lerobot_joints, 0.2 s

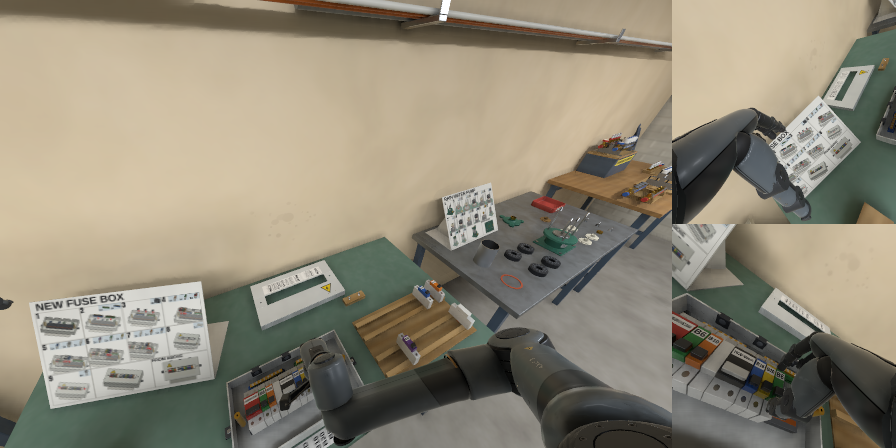R joints 34 43 -85 117 -2 -72 93, 425 -27 929, 1 2 -100, 100 9 1, 27, tips 17 16 124, 26 74 126, 6 45 66, -13 42 59. L joints -21 73 49 122 91 -84 2, 431 465 1302, 0 0 -100, -97 26 0, 96, tips 17 13 122, 29 -106 123, 6 -107 125, -18 -107 121. Torso joints 832. Base. Head -14 34. Camera 136 -22 1605, 80 -20 -56, -25 -97 0
{"right_j1.pos": 33.7, "right_j2.pos": 43.5, "right_j3.pos": -85.2, "right_j4.pos": 116.6, "right_j5.pos": -2.2, "right_j6.pos": -72.5, "right_j7.pos": 92.6, "right_grip.pos": 28, "right_thumb_x.pos": 17.1, "right_thumb_y.pos": 15.8, "right_thumb_z.pos": 123.8, "right_index_x.pos": 25.9, "right_index_y.pos": 73.7, "right_index_z.pos": 125.7, "right_middle_x.pos": 5.6, "right_middle_y.pos": 44.6, "right_middle_z.pos": 65.9, "right_ring_x.pos": -13.5, "right_ring_y.pos": 42.4, "right_ring_z.pos": 58.7, "left_j1.pos": -21.3, "left_j2.pos": 73.4, "left_j3.pos": 49.0, "left_j4.pos": 122.0, "left_j5.pos": 90.7, "left_j6.pos": -84.3, "left_j7.pos": 1.7, "left_grip.pos": 100, "left_thumb_x.pos": 16.9, "left_thumb_y.pos": 12.7, "left_thumb_z.pos": 121.9, "left_index_x.pos": 29.1, "left_index_y.pos": -106.0, "left_index_z.pos": 123.5, "left_middle_x.pos": 5.6, "left_middle_y.pos": -107.0, "left_middle_z.pos": 124.6, "left_ring_x.pos": -18.0, "left_ring_y.pos": -107.0, "left_ring_z.pos": 121.0, "t1.pos": 832.0, "forward.pos": 0.0, "left.pos": 0.0, "turn_left.pos": 0.0, "pan.pos": -14.4, "tilt.pos": 34.3}

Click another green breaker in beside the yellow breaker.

{"right_j1.pos": 34.9, "right_j2.pos": 44.3, "right_j3.pos": -85.4, "right_j4.pos": 118.2, "right_j5.pos": -1.0, "right_j6.pos": -73.3, "right_j7.pos": 92.8, "right_grip.pos": 30, "right_thumb_x.pos": 17.1, "right_thumb_y.pos": 14.4, "right_thumb_z.pos": 123.9, "right_index_x.pos": 25.9, "right_index_y.pos": 74.7, "right_index_z.pos": 125.5, "right_middle_x.pos": 5.6, "right_middle_y.pos": 44.6, "right_middle_z.pos": 64.9, "right_ring_x.pos": -13.4, "right_ring_y.pos": 42.7, "right_ring_z.pos": 57.7, "left_j1.pos": -21.3, "left_j2.pos": 73.4, "left_j3.pos": 48.8, "left_j4.pos": 122.0, "left_j5.pos": 90.6, "left_j6.pos": -84.1, "left_j7.pos": 1.7, "left_grip.pos": 100, "left_thumb_x.pos": 16.8, "left_thumb_y.pos": 12.6, "left_thumb_z.pos": 122.0, "left_index_x.pos": 29.1, "left_index_y.pos": -106.0, "left_index_z.pos": 123.5, "left_middle_x.pos": 5.6, "left_middle_y.pos": -106.9, "left_middle_z.pos": 124.6, "left_ring_x.pos": -18.0, "left_ring_y.pos": -107.0, "left_ring_z.pos": 121.0, "t1.pos": 832.6, "forward.pos": 0.0, "left.pos": 0.0, "turn_left.pos": 0.0, "pan.pos": -14.4, "tilt.pos": 34.3}
